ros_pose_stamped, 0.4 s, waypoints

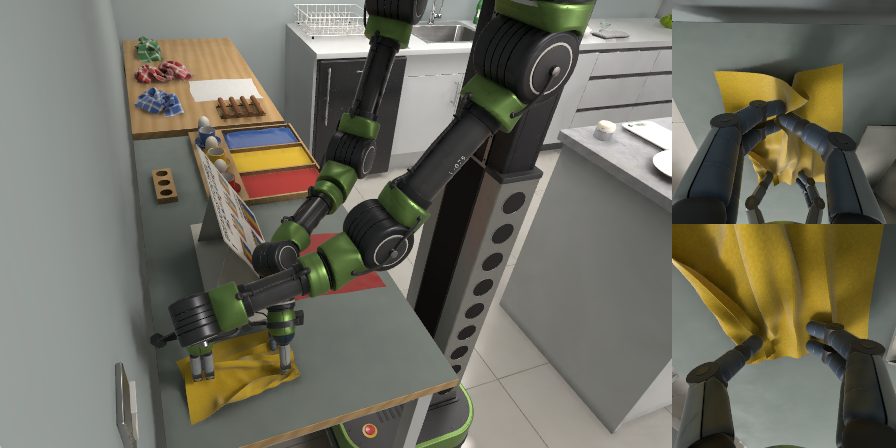R 466 183 817, 0 0 -100, -11 -99 0, 47, tips 0 -32 145, 12 32 147, -12 32 147. L 630 187 849, 0 0 -100, -8 -100 0, 0, tips 0 4 141, 12 -7 144, -12 -8 145. Base. Camera 659 824 1685, -34 -73 -60, -93 36 8
right_pose: {position: {x: 0.4656, y: 0.1829, z: 0.8170}, orientation: {x: 0.998, y: -0.056, z: -0.002, w: 0.002}}
right_gripper: {position: 0.0473}
right_thumb: {thumb_x: 0.0000, thumb_y: -0.0324, thumb_z: 0.1452}
right_index: {index_x: 0.0115, index_y: 0.0321, index_z: 0.1465}
right_middle: {middle_x: -0.0115, middle_y: 0.0319, middle_z: 0.1465}
left_pose: {position: {x: 0.6304, y: 0.1869, z: 0.8488}, orientation: {x: -0.999, y: 0.041, z: -0.002, w: 0.000}}
left_gripper: {position: 0.0000}
left_thumb: {thumb_x: 0.0000, thumb_y: 0.0038, thumb_z: 0.1409}
left_index: {index_x: 0.0115, index_y: -0.0068, index_z: 0.1438}
left_middle: {middle_x: -0.0115, middle_y: -0.0077, middle_z: 0.1445}
base: {forward: 0.0000, left: 0.0000, turn_left: 0.000}

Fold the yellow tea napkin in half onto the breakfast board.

right_pose: {position: {x: 0.4666, y: 0.1905, z: 0.8123}, orientation: {x: 0.998, y: -0.056, z: -0.002, w: 0.006}}
right_gripper: {position: 0.0740}
right_thumb: {thumb_x: 0.0000, thumb_y: -0.0515, thumb_z: 0.1462}
right_index: {index_x: 0.0115, index_y: 0.0463, index_z: 0.1465}
right_middle: {middle_x: -0.0115, middle_y: 0.0472, middle_z: 0.1465}
left_pose: {position: {x: 0.6314, y: 0.1886, z: 0.8479}, orientation: {x: -0.999, y: 0.041, z: -0.001, w: 0.000}}
left_thumb: {thumb_x: 0.0000, thumb_y: -0.0103, thumb_z: 0.1329}
left_index: {index_x: 0.0115, index_y: 0.0056, index_z: 0.1378}
left_middle: {middle_x: -0.0115, middle_y: 0.0066, middle_z: 0.1381}
base: {forward: 0.0001, left: 0.0000, turn_left: 0.000}
